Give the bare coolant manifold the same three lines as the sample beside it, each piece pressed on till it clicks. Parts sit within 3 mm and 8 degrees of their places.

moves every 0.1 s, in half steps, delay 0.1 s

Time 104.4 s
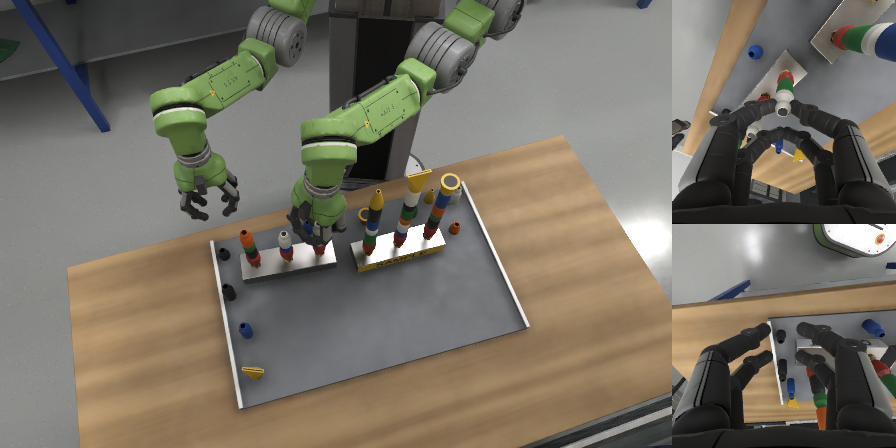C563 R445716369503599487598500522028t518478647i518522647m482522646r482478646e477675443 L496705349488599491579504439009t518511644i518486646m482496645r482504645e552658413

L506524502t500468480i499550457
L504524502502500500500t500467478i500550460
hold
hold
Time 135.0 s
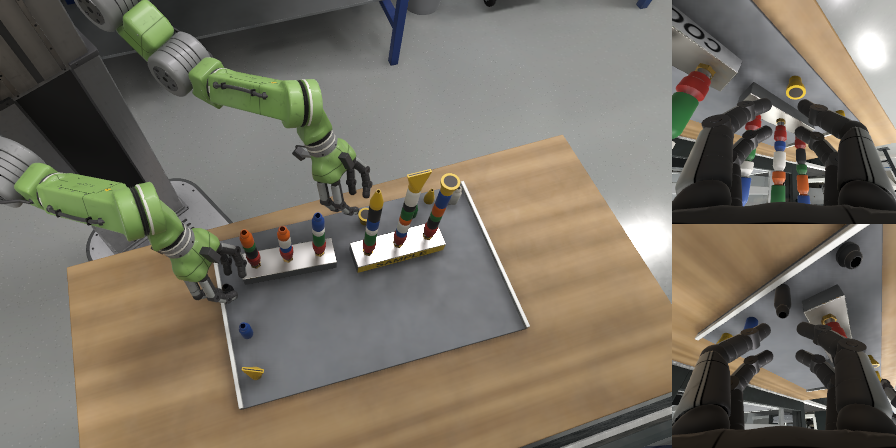C563 R455721330539591488530500595029t518478647i518522647m482522646r482478647e361682367 L521719375541588475551501586028t518522647i518478647m482478646r482522647e431682431

L598510511498494492500
L596510511498494492500
L592510511498494494500
L578508510498494496500
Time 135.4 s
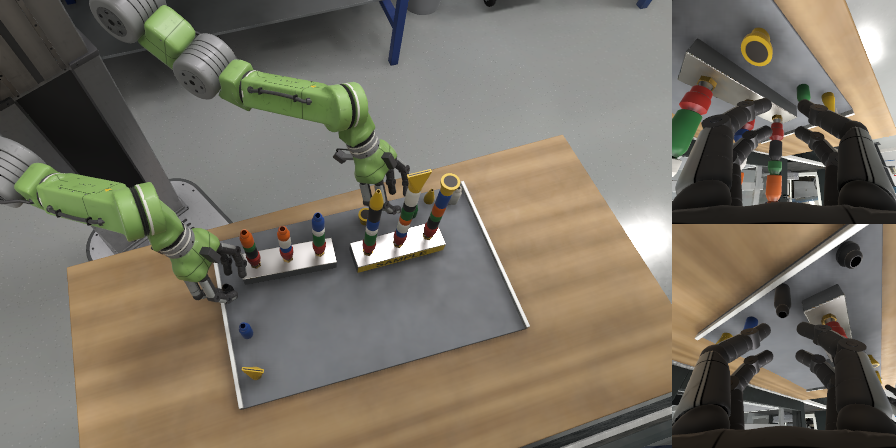C563 R455721330539591488530500595029t518478647i518522647m482522646r482478647e361682367 L543722378545586475548500588028t518522647i518478647m482478646r482522647e445678427

L562506506498496496500
L540506504
L520504500
L506500500
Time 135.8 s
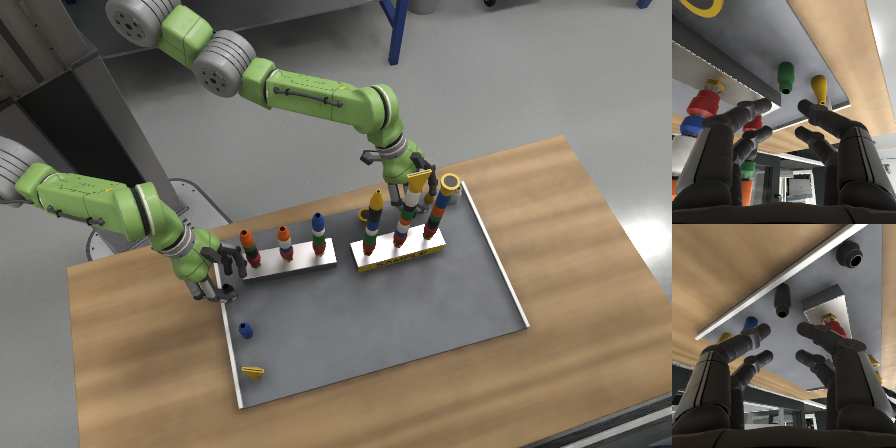C563 R455721330539591488530500595029t518478647i518522647m482522646r482478647e361682367 L553724379546585475546500589028t518522647i518478647m482478646r482522647e452675426

L500498500
hold
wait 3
L496498498
R496500498 L494498496
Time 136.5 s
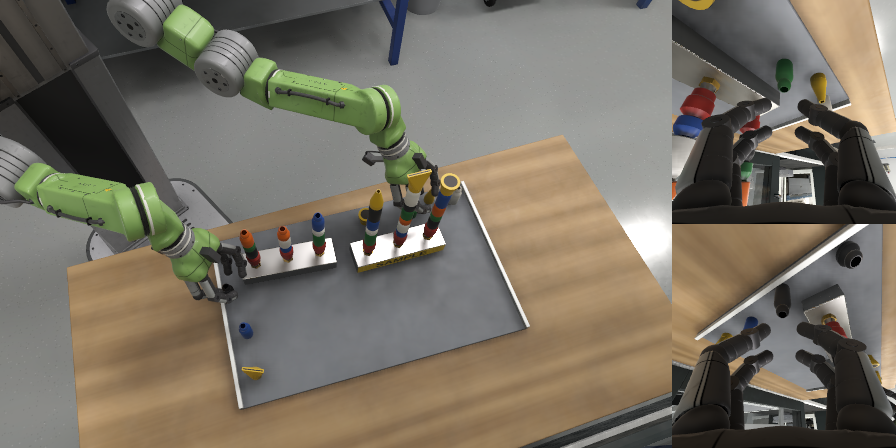C563 R455721330539591488530500595029t518478647i518522647m482522646r482478647e361682367 L553724379547585475546500589028t518522647i518478647m482478646r482522647e453675425

hold
R496498498
hold
hold
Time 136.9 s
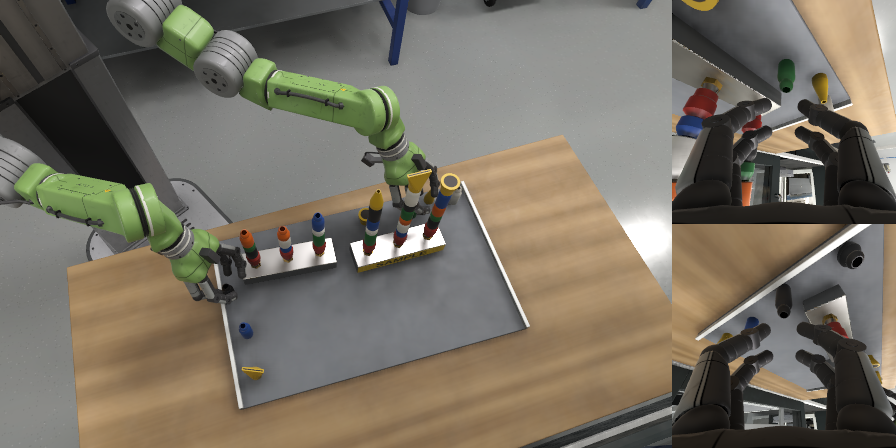C563 R455721330539591488530500595029t518478647i518522647m482522646r482478647e361682367 L553724378547585475546500589028t518522647i518478647m482478646r482522647e453675425

R496512500
R496524500
R498532500
R498534500t500503500i500496500m500498501r500504500
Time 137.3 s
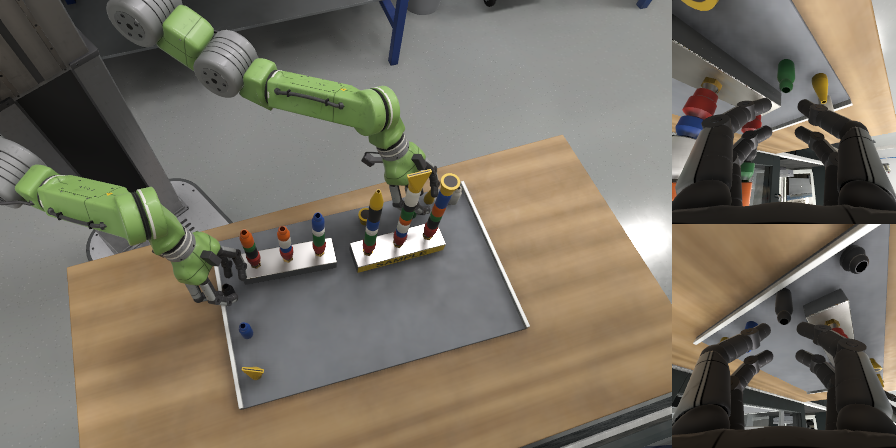C563 R455726330539591488530500595029t518478647i518522647m482522646r482478647e361683367 L553724378547585475546500589028t518522647i518478647m482478646r482522647e453675425

R498530500t500505500i500494500m500496501r500506500
R498520500t500505500m500495500
R496510500t500505500i500494500m500494500r500506500
Rt500505500i500494500m500494500r500506500
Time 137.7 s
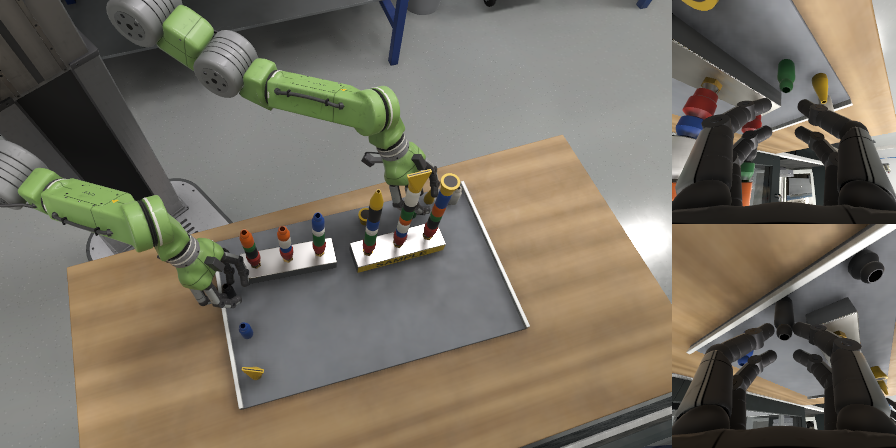C563 R455731330539591488530500595017t518483647i518517647m482517647r482484647e360684367 L553724378547585475546500589028t518522647i518478647m482478646r482522647e453675425

Rt500505500i500499500m500494500r500506500
Rt501500499i500500499m500494499r500506499
Rm500494500r500506500
Rm500494500r500506500
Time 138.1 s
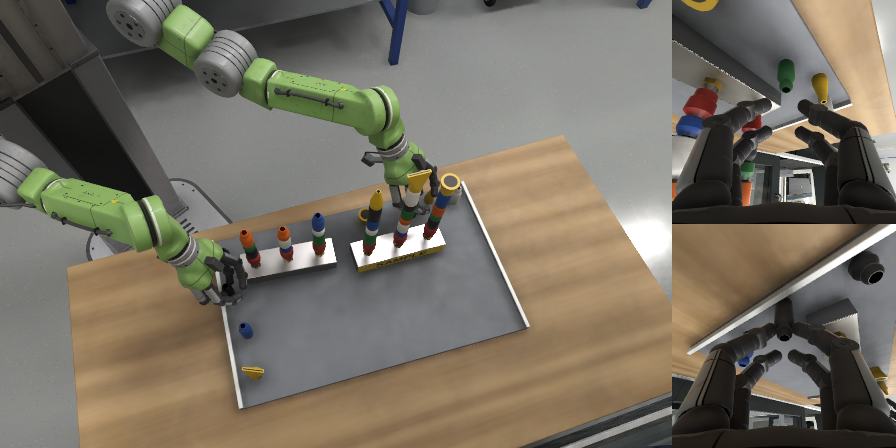C563 R455731330539591488530500595017t519484646i518517647m482510647r482491647e360684367 L553724378547585475546500589028t518522647i518478647m482478646r482522647e453675425

Rm500495500r500505500
Rt500505498i500491497m500491496r500509496
hold
Rt500506499
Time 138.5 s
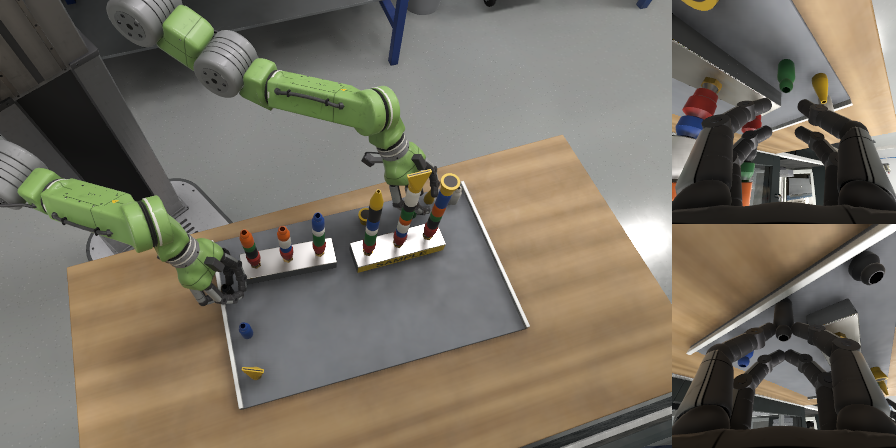C563 R455731330539591488530500595015t519485646i518515646m482507647r482495647e360684367 L553724378547585475546500589028t518522647i518478647m482478646r482522647e453675425

R498498500
R498490500
R498480500i500492498m500492497r500508497
R500460496500498500500t500506498i500491497m500491496r500509496
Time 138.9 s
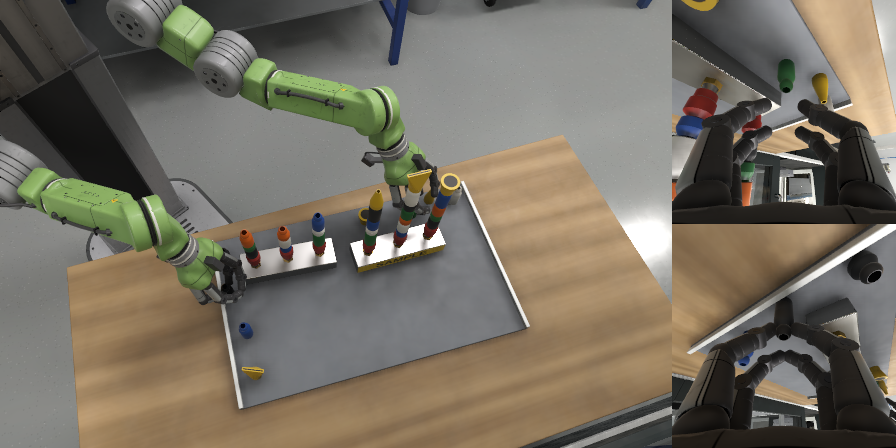C563 R455730330539591488530500595013t519486646i518515646m482507646r482495646e360684367 L553724378547585475546500589028t518522647i518478647m482478646r482522647e453675425

R504444492500494500500t500507497i500490496m500490495r500510495
R516428488500488500500t500508497i500489496m500488495r500512495e532464482 Le502500498
R528418486500484502500t500509496i500488495m500487494r500513494
R540412494500478502500t500510496i500486495m500486494r500514493
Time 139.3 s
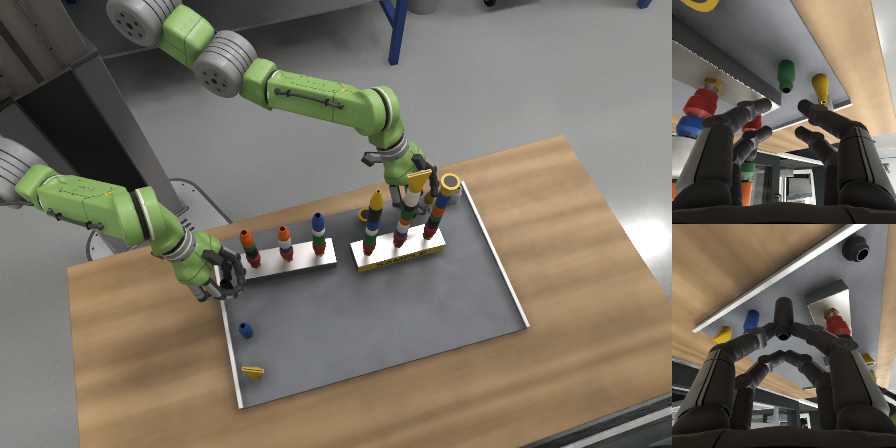C563 R458717328539591490524500597012t519486646i518514646m482506646r482495646e363680365 L553724378547585475546500589028t518522647i518478647m482478646r482522647e453675425

R546416506502476502500t500511495i500485494m500485492r500515492
R550418522502478502500i500484494m500484492r500516492
R552422534500480500500t500512495i500483493m500482491r500518491
R554426542500482500500t500513494i500481492m500481490r500519490
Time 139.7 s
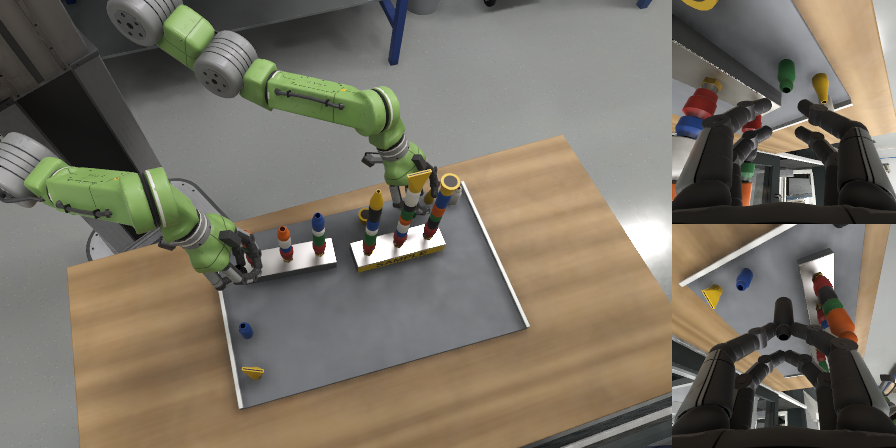C563 R470697331539592498506500600011t519487646i518514646m482506646r482495646e378667360 L553725378547585475546500589028t518522647i518478647m482478646r482522647e453675425

R556432546500486500500
R562438548500488498500t500515494i500479491m500479489r500521489
R566446548500490498500t500515493i500478490m500478488r500522487
R570452542500494498500t499516492i500477489m500477487r500523486
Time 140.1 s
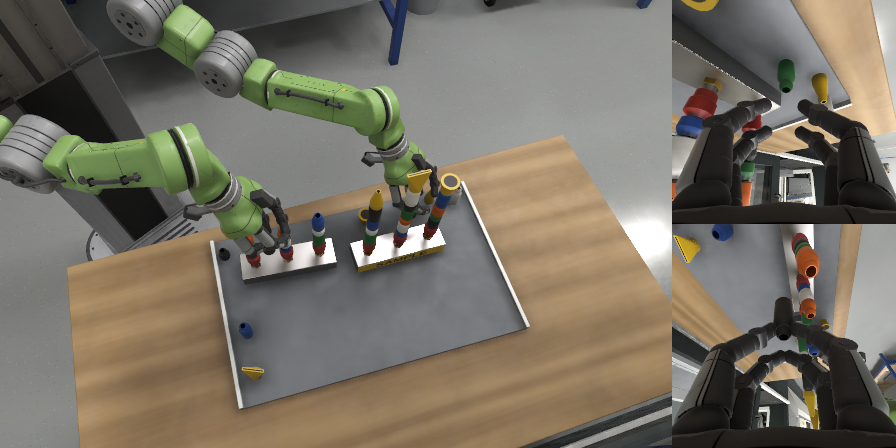C563 R484684342539592501496500600011t519487646i518514646m482506646r482496646e391656361 L553724378547585475546500589028t518522647i518478647m482478646r482522647e453675425

R572460536500496496500t499517492i500475488m500476486r500524486
R566470528i500474487m500474485r500525485
R552480520500500496500t500518491i500473486m500473484r500526484
R534490510t500519490i500472485m500472483r500527483
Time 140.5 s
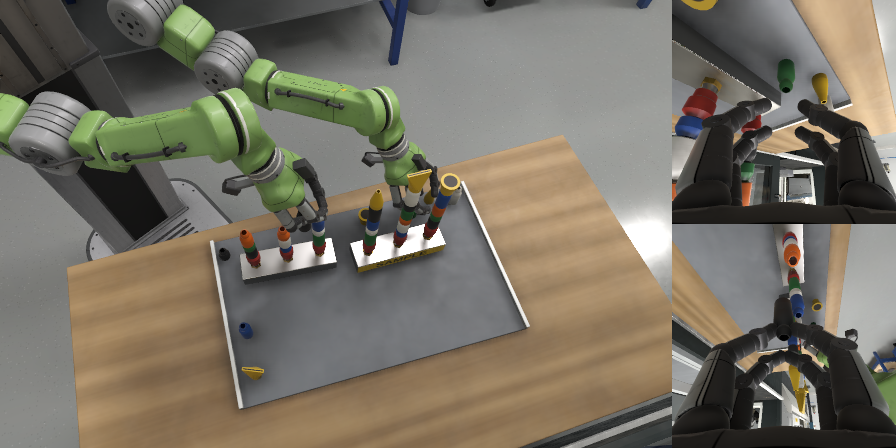C563 R499678348540592502494500600010t518487646i518514646m482506646r482496646e402646363 L553725378547585475546500589028t518522647i518478647m482478646r482522647e453675425

R520496506t501520490i500471485r500528482 L496496500
R508498500i500470484m500470482r500529481
Rt500521489i500468483m500469480r500530480
Ri500468482r500531479
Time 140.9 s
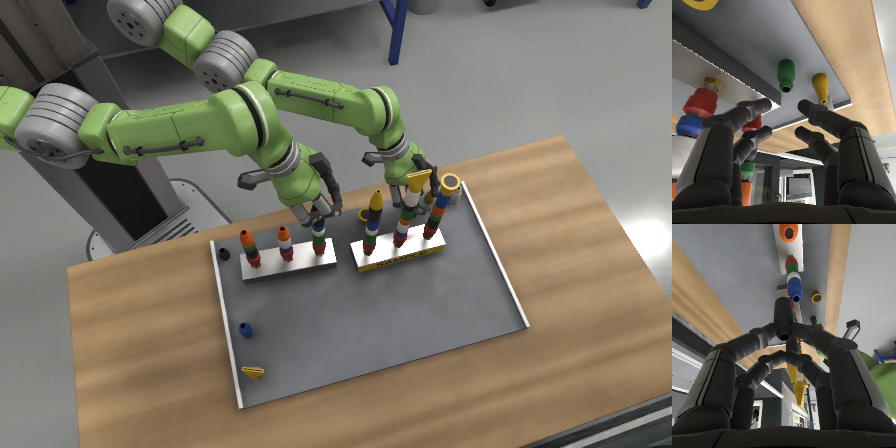C563 R502677348540592502494500600010t519488646i518514646m482506646r482496646e405644363 L553724378547585475546500589028t518522647i518478647m482478646r482522647e452675425

R496498500t500518491i500473486m500474484r500526484
hold
hold
R496502512502500500500
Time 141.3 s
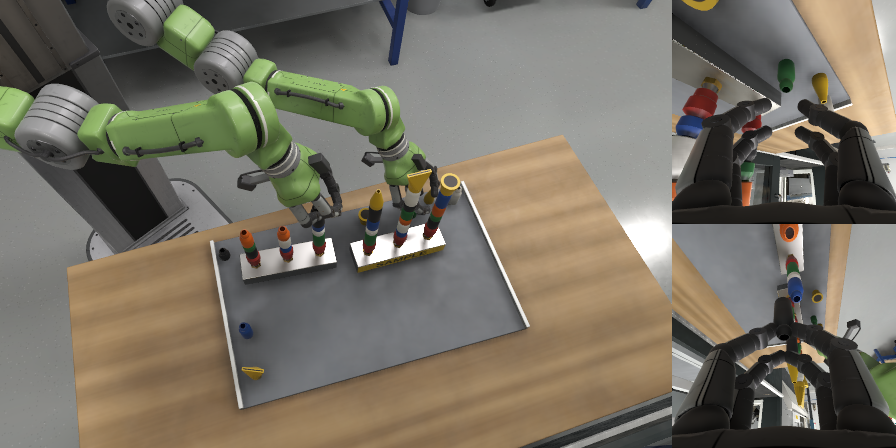C563 R502677348541591502494500600010t519487646i518514646m482506646r482496646e405644363 L553724378547585475546500589028t518522647i518478647m482478646r482522647e453675425

R498508522504500502500
R498510524502500504500
R496510516502500504500
R496510510
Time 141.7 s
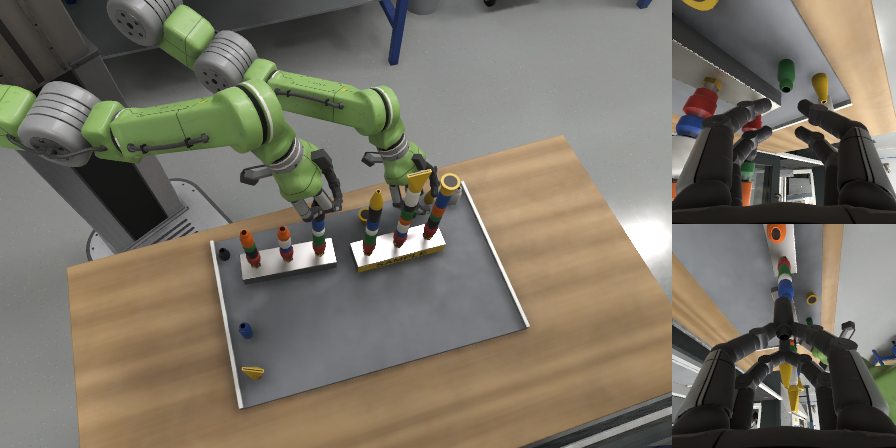C563 R502680353538592504494498600010t519487646i518514646m482506646r482496646e405644364 L553724378547585475546500589028t518522647i518478647m482478646r482522647e453675425

R496510502
R496514500
R496518498
R496520500
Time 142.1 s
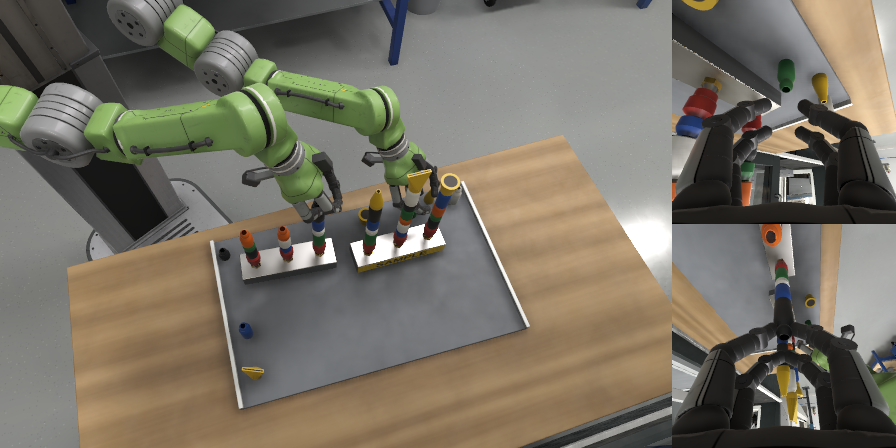C563 R503683353538592504494498600010t519488646i518514646m482506646r482496646e405646364 L553724378547585475546500589028t518522647i518478647m482478646r482522647e453675425

R494522500t500520490i500470484m500472482r500529481
R494528500t500523488i500465480m500467478r500533477
R496532498t500526485i500461475m500462472r500537471
R496534498t500530482i500456469m500459467r500541466
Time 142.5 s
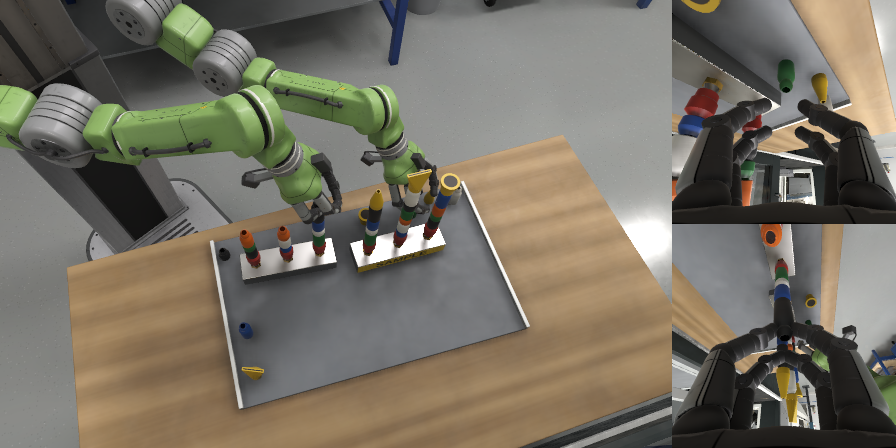C563 R502683353539592504494498600010t518488645i518514646m482505646r482496646e405646364 L553724379547585475546500589028t518522647i518478647m482478646r482522647e453675425

Rt500533479i500453464m500456461r500544460
Rt500533478i500452462m500455459r500545458
Rt500534477i500451461m500454458r500546457
R494528498t500527484i500459473m500462471r500538470 L500500500
R494514500t500510496i500484494m500485493r500515493 L500510500500498500500
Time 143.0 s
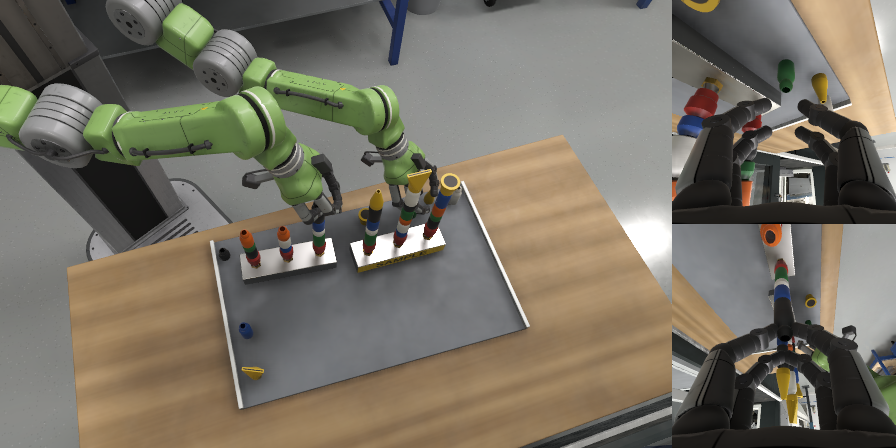C563 R502683353539592504495497600009t518489645i518514646m482505645r482496645e405646364 L553724379547585475546500589028t518522647i518478647m482478646r482522647e453675425

R496500500t500499500i500500501m500500501r500500501 L502524500
R498496500t500498500i500501500m500501500r500499500 L500534498502500500500
Rt500499500i500502500m500501499r500499499 L498536500t500497500i500503500m500502500r500497500
R494498502t500499500i500502500m500501499r500499499 L496524500t500495500i500505500m500504500r500495500
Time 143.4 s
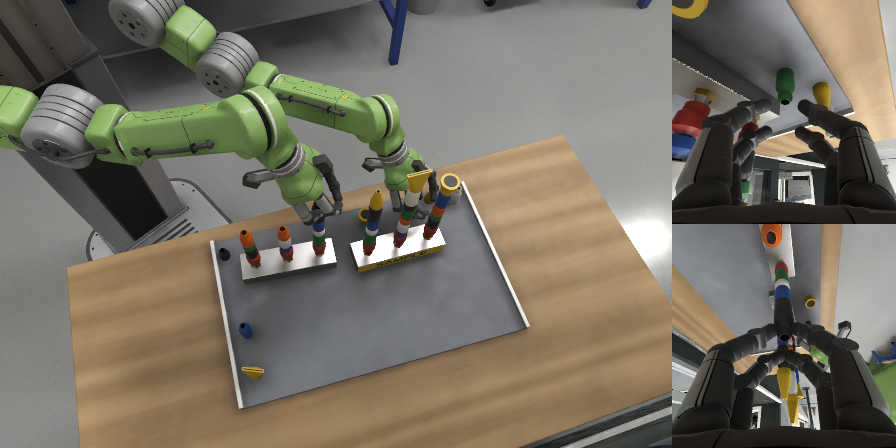C563 R503683353538592504495497600014t518486645i518516647m482507647r482494647e405646364 L554730378547585476546500589028t518522647i518478647m482478646r482522647e453676425

Rt500495500i500505500m500506500r500494500 L496514502i500505500r500495500
Rt500489501i500509500m500513500r500486500 L496506502t500495500i500505500m500504500r500495500
Rt500489501i500507500r500486500 Lt500495500i500505500m500504500r500495500
Rt500495501i500502500m500509500 Lt500495500i500505500m500504500r500495500
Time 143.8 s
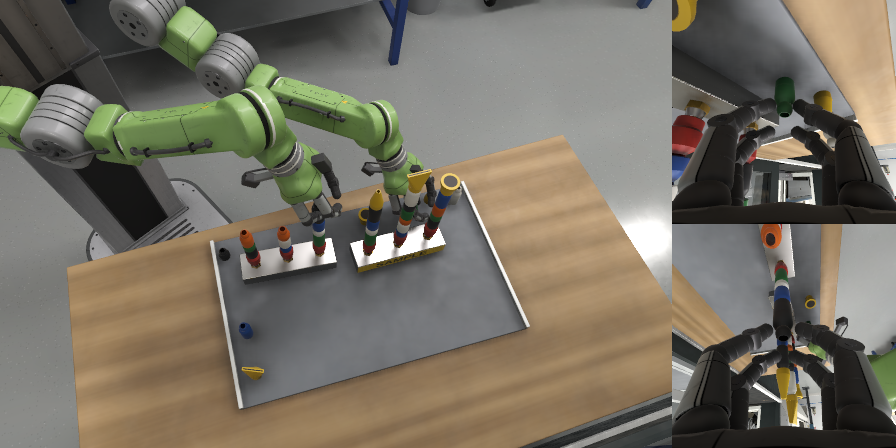C563 R502683353538592504494498600031t518476646i518523647m482517646r482483646e405646365 L554734379547585476546500589016t518516647i518484647m482483646r482515647e453677425

Rt500501500 Lt501500500i500501500m500504501r500495500
Rt500503500 Li500500499m500504500r500494499
Lm500505500r500494500
Lm500506500r500495500
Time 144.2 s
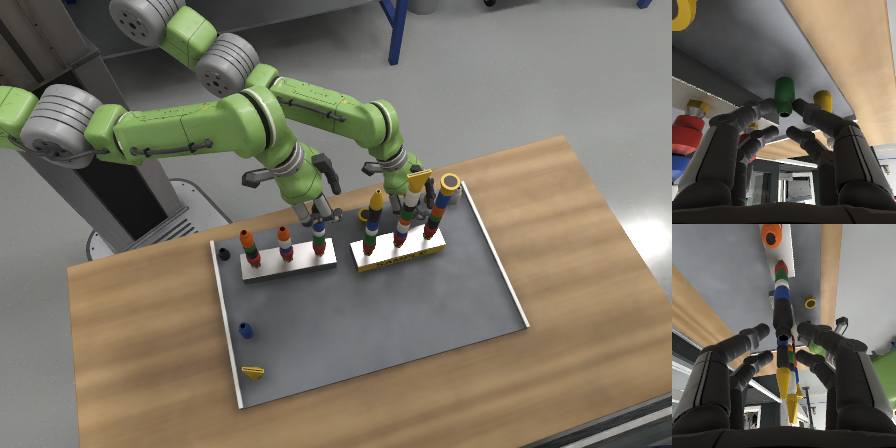C563 R502683353538592504494498600029t518477646i518522647m482521646r482478646e405646365 L554734378547585476546500589017t519516647i518484647m482488647r482509646e453677425

Lm500505500r500495500
Lm500505500
Lt500493497i500508497m500508496r500492496
R496496500 L496498500t500484493i500522490m500521488r500479488
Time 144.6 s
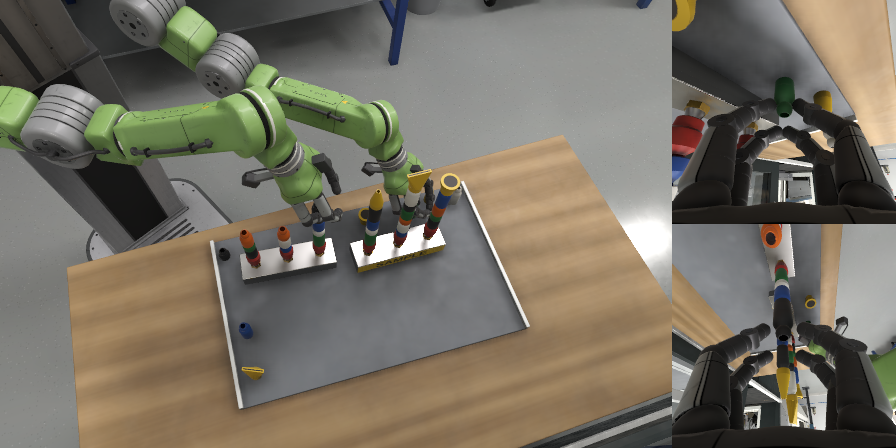C563 R502683353538592504494498600029t518478646i518522647m482522646r482478646e405646365 L554734378547585476546500589017t519516647i518484647m482492647r482506647e453677425

R496484500 L496490500t500480490i500528486m500527483r500474483
R494470498 L496478500t500482492i500526487m500525485
R486468492 L494456498i500525488r500475485
R472472482500502500500 L486436498500498500500
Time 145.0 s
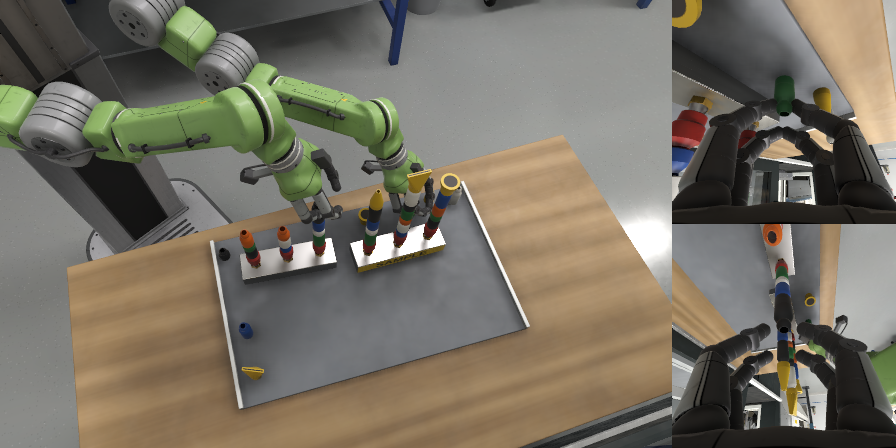C563 R501678352538592504495498600029t518478646i518522647m482522646r482478646e405644364 L553729378547585476545500589010t519513645i518487645m482494645r482504645e452676425

R452480462 L470420496t500482491i500528485m500527483r500473483
R436486444 L454410494500498500500t500478489i500533481m500532479r500468478
R426498432500502502500 L436412490500496500500t500474486i500537476m500536474r500464473
R422504426e454514470 L426420488500496502500t500471482i500541471m500540468r500460467e482498498
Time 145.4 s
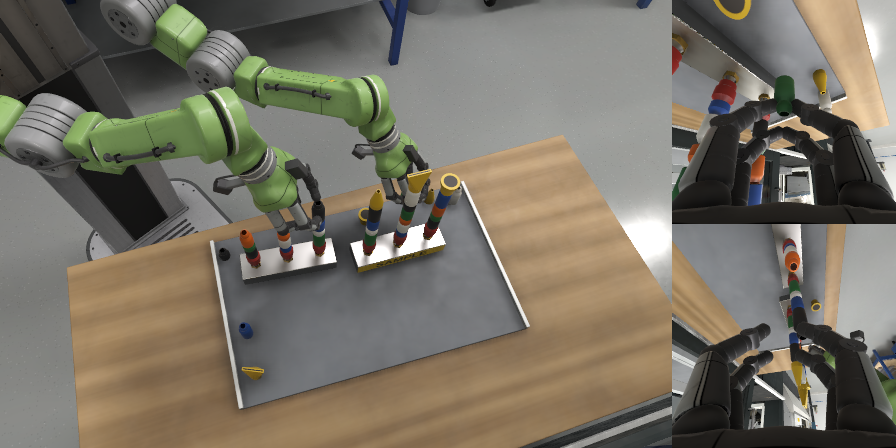C563 R489676342538592503496498600029t518478646i518522647m482522646r482478646e397649360 L544712377548585477543500590009t519512645i518487645m482494645r482503645e446675426

R424512422498502502500 L420428486t500468479i500545466m500544463r500457462
R430518420498502502500 L418432487500498502500t500466476i500548460m500546457r500455456
R432522420 L414438485502496502500r500455457
R432524420500502502500 L412440481i500549460
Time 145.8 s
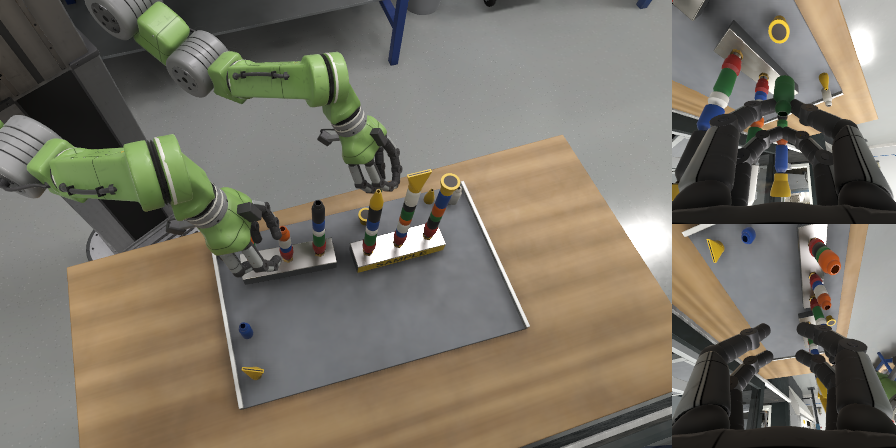C563 R476679327538592502497499600029t518478646i518522647m482522646r482478646e389652355 L529699375548585478542500591008t519511644i518486645m482494645r482503645e440676426

R434528420 L410442477t500467478m500546458
R434528420498502500500 L408444475
R436532422 L408448473
R440532426498500500500 L408452467
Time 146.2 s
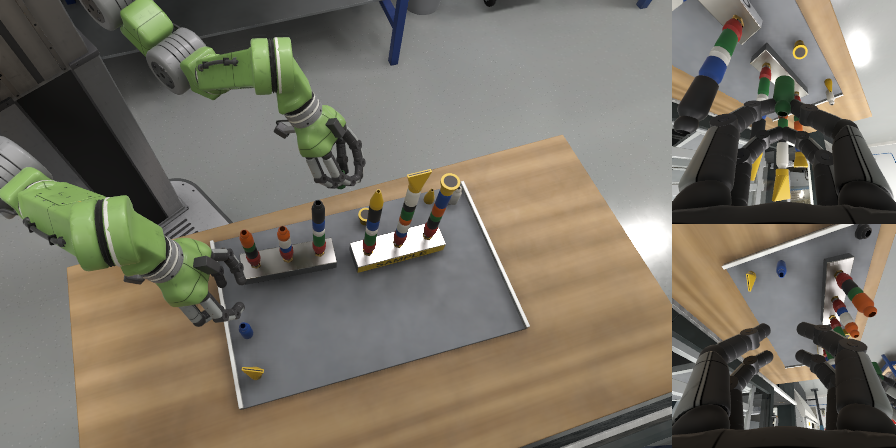C563 R460686308538592501498499600029t518478646i518522647m482522646r482478646e378658348 L508686369548585479541499591008t519511644i518486645m482494645r482503645e429674426

R448530438500498500500 L412460459500502502500
R458524452500496498500 L416470453500504502500
R472518468 L432486450500504502500
R484514484498498500500 L450504452500504500500
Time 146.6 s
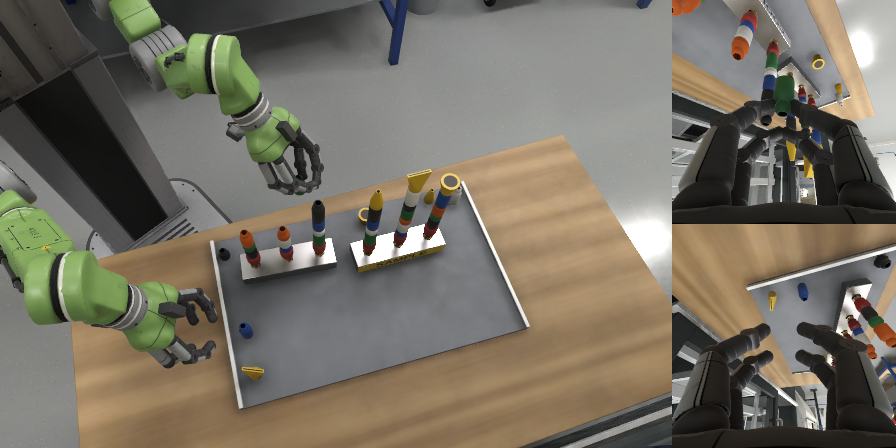C563 R451691297539592502496499600029t518478646i518522647m482522646r482478646e373661344 L490679360548585478543499590008t519511644i518486645m482494645r482503645e423671424

L472524458500504500500t500470481i500547463m500544462r500457461
L486538468498504500500t500475486i500542471m500539471r500462470
L494536482t500480490i500535478m500532478r500468477
R498498502 L496524494t500486494i500527485m500525485r500476485
